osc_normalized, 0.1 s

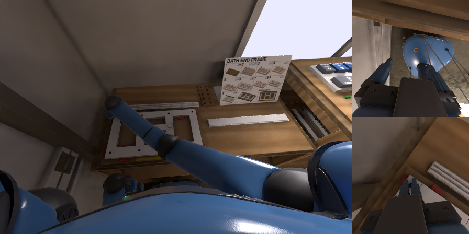R 568 330 879, 38 38 -85, 71 -70 0, 10. L 174 220 744, 0 0 -100, 0 -100 0, 94. Base. Head -4 56. Camera 101 -5 1502, 56 -4 -83, -7 -100 0

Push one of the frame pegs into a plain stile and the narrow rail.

[0.004, 0.004, -0.010, 0.000, 0.000, 0.000, 0.99, 0.000, 0.000, 0.000, 0.000, 0.000, 0.000, -1.00, 0.000, 0.000, 0.000, 0.000, 0.000]
